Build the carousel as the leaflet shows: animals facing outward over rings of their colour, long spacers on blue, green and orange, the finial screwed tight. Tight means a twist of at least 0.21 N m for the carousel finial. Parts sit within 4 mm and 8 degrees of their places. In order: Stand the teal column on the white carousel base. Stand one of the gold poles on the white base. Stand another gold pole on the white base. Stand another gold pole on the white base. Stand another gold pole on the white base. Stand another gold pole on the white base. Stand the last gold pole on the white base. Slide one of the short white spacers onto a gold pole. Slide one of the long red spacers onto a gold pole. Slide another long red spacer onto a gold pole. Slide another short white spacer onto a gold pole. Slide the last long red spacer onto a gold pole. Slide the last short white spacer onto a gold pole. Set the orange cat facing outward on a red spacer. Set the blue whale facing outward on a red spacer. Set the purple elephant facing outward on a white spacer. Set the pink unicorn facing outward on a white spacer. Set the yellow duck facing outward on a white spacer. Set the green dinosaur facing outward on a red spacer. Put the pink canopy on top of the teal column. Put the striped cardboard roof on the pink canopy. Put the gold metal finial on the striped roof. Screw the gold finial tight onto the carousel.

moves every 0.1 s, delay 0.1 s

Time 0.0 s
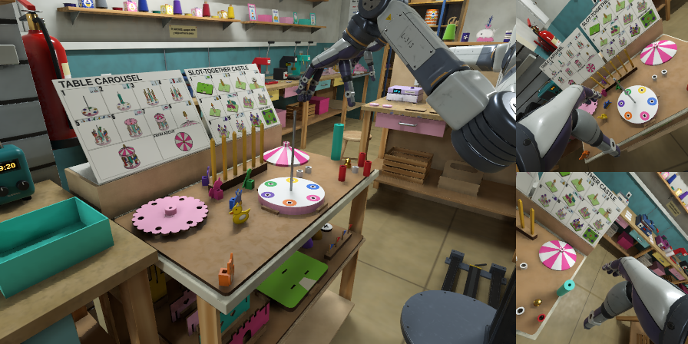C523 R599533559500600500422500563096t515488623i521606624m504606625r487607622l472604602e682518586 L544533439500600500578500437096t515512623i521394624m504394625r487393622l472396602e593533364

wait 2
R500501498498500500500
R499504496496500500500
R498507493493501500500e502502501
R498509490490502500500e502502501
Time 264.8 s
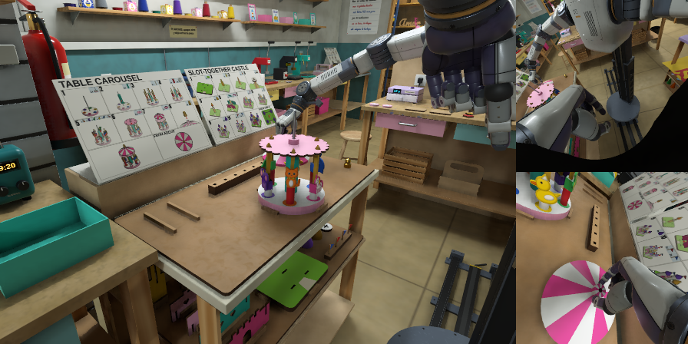C523 R532599560500600500414500449013t515527624i515565625m506544574r490540566l479540560e614510543 L563523328530594484452500412006t515468624i515438625m507457574r490460566l479461559e604487279

Rt502520494i503481494l500500497
R499493499m500500497r500500497
R499481497m500500497r500500497l501500498
R497465492m500500497l501501498
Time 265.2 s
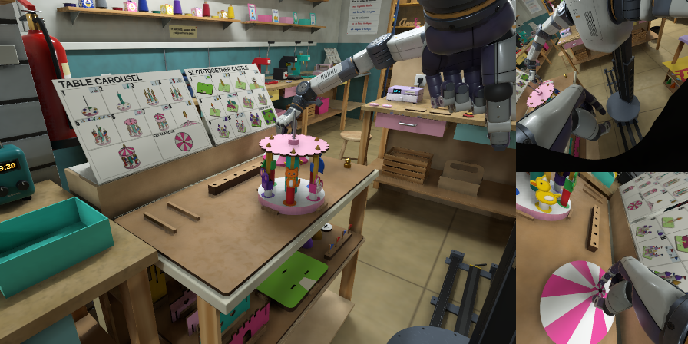C523 R532597559500600500414500448011t515528624i516563625m506544570r490540562l479540557e614509544 L563523328530594484452500412006t515468624i515438625m507457574r490460566l479461559e604487279

R494451483500501500500m500500497r500500497l501501498
R490442474
R489438466m500500497r500501497l500500498
R489438461499501500500
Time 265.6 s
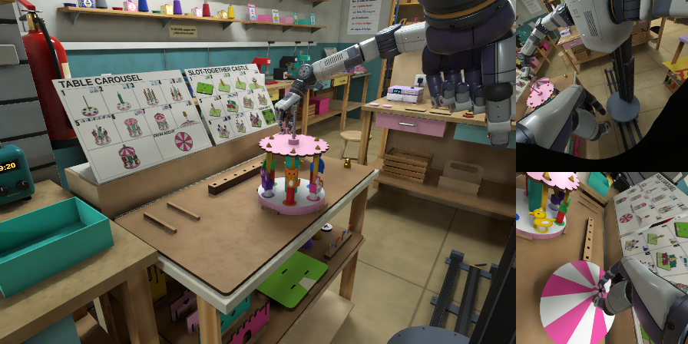C523 R529579552500600500414500449011t515528624i516563625m506544567r490540560l479541554e620501547 L563523328530594484452500412006t515468624i515438625m507457574r490460566l479461559e604487279

R489440458m500500497r500501498l500500498
R490442456
R491444454500501500500
R493446451m500501499r499501499l500501499
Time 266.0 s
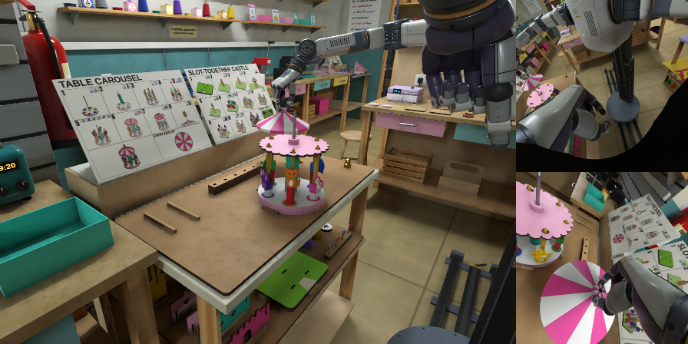C523 R525556536500600500413500450011t516528624i516563625m506544564r490541557l479541552e625496549 L563523328530594484452500412006t515468624i515438625m507457574r490460566l479461559e604487279

R494448448500502500500
R495451445
R497454442r500501499
R499458439499501500500
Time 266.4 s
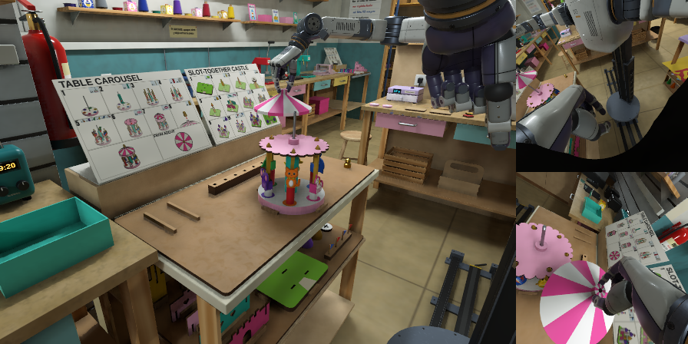C523 R523536516499600501412500452012t516528624i516563625m506545563r490542557l478542552e624493548 L563523328530594484452500412006t515468624i515438625m507457574r490460566l479461559e604487279

R501462436e478490493
R504470434e475488491
R507477432500501499500
R510488435
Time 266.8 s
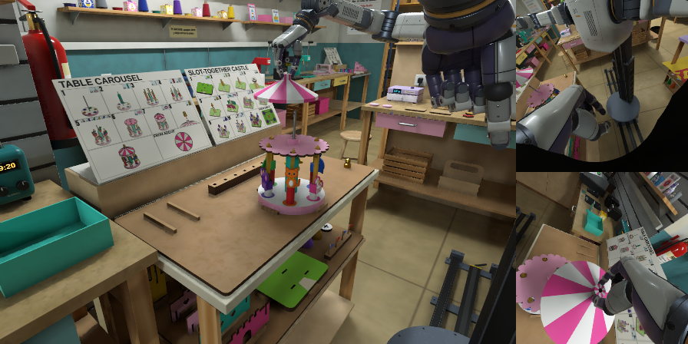C523 R524523492499600500412499453012t516528624i516563625m506545563r490542556l478542551e616490546 L563523328530594484452500412006t515468624i515438625m507457574r490460566l479461559e604487279

R511498442499501500500
R511509456499501500500
R508516471
R505517485
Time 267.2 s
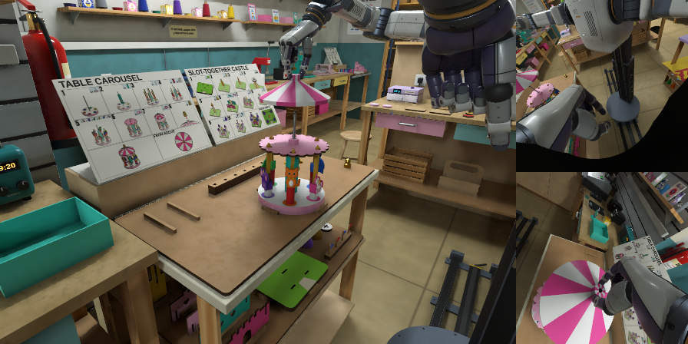C523 R528523471499600500411499454012t516528624i516563625m506545563r490542556l478542551e607488542 L563523328530594484452500412006t515468624i515438625m507457574r490460566l479461559e604487279

hold
hold
hold
hold
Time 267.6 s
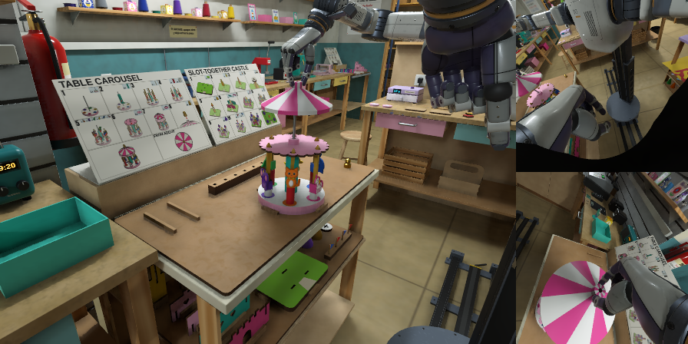C523 R528526469500600500411500454012t516528624i516563625m506545563r490542556l478542551e605489541 L563523328530594484452500412006t515468624i515438625m507457574r490460566l479461559e604487279

hold
R500501500
R499504500501498501500
R499506500501497502500
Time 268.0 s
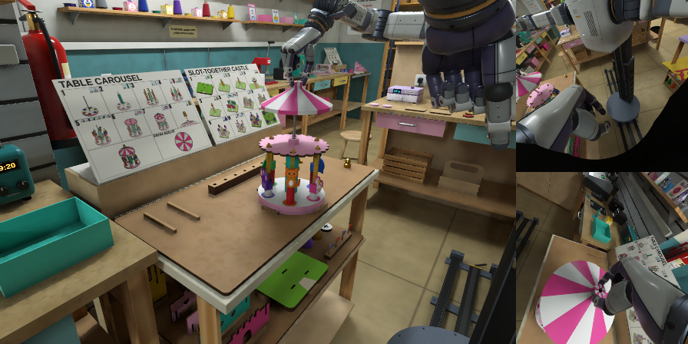C523 R528527469499600500411499454012t516528624i516563625m506545563r490542556l478542551e605489542 L563523328530594484452500412006t515468624i515438625m507457574r490460566l479461559e604487279

R499506500501497502500
R500506500
R500506499
R500506499
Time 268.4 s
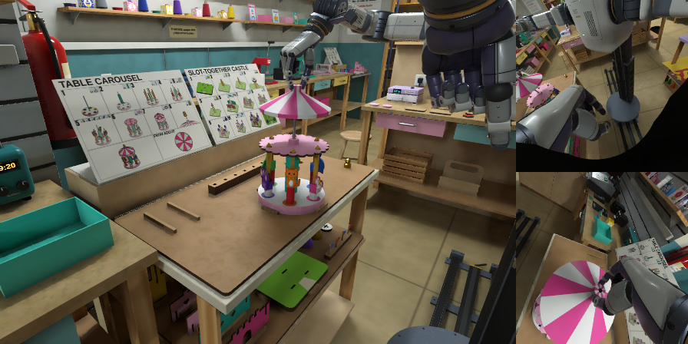C523 R528529469497600501413498452012t516528624i516563625m506545563r490542556l478542551e605490542 L563523328530594484452500412006t515468624i515438625m507457574r490460566l479461559e604487279

R500505500
hold
hold
R500500500
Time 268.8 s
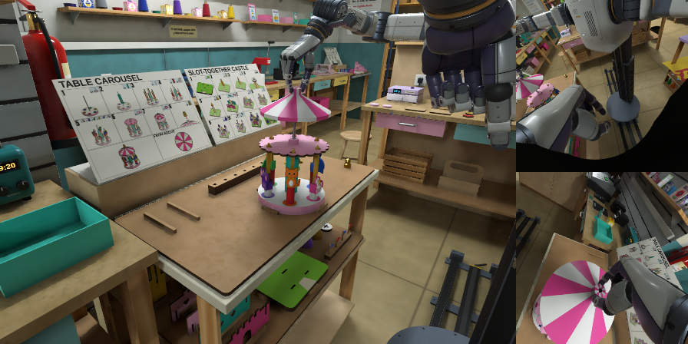C523 R528531469497600501413498452012t516528624i516563625m506545563r490542556l478542551e606490542 L563523328530594484452500412006t515468624i515438625m507457574r490460566l479461559e604487279

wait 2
R500512500
R500525500
R500537500e501508502
R500538500e500507500
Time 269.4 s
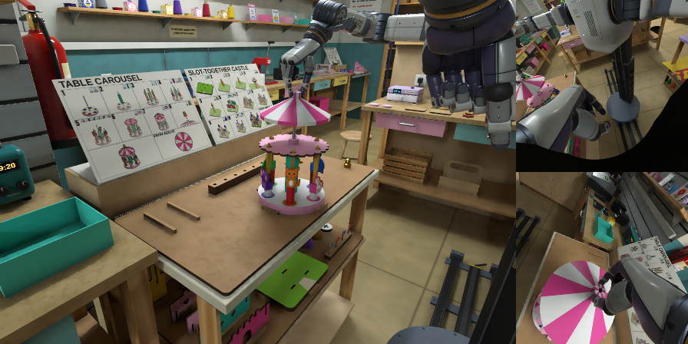C523 R528535469497600501413498452012t516528624i516563625m506545563r490542556l478542551e606492542 L563523328530594484452500412006t515468624i515438625m507457574r490460566l479461559e604487279

R500533500
R501525500
R500514500
hold
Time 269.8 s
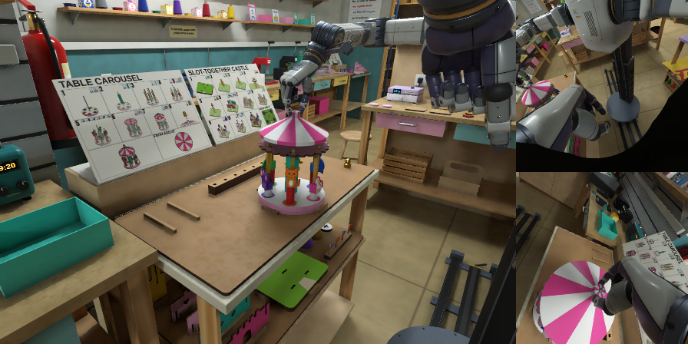C523 R528548469498600501413498452012t515528624i516563625m506545563r490542556l478542551e606494542 L563523328530594484452500412006t515468624i515438625m507457574r490460566l479461559e604487279

hold
hold
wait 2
Re500511500 Le500500499
Re501520499
